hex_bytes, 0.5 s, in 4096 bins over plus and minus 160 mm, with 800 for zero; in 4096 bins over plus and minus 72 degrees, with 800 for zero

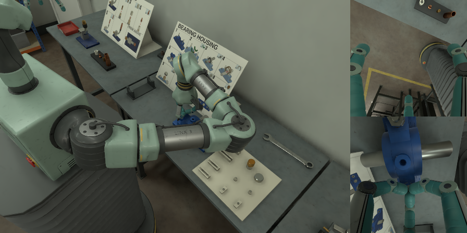R 38 706 646, 0 100 0, -100 0 -4, 4, tips 0 -11 131, 10 4 131, -7 6 130. L -585 468 1065, 0 100 0, 100 0 4, 142, tips 0 82 147, 71 -41 147, -71 -41 147. Base. Camera 792, 0 75 67, 100 0 0

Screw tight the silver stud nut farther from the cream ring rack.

7F18097BF800800800FFF8007B083F88483E87579884C86E800800800800800800000800800800800800800800800800800800800
